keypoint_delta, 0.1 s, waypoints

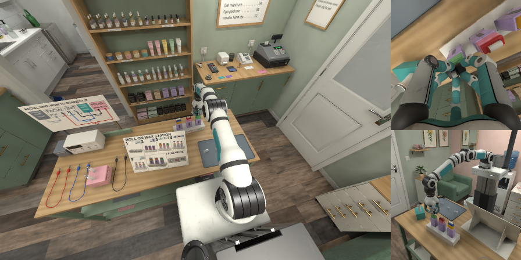R 26 811 795, 2 100 -5, -33 5 94, 18, tips 0 -18 142, 26 -7 146, 10 14 142, -10 14 142, -25 -7 146. Base. Head -14 53. Camera 1002, 0 80 60, 100 0 0

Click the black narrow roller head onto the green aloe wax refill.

R497506500497500510507500482t500501499i484504492m498495497r502495497l517504492 B500500500
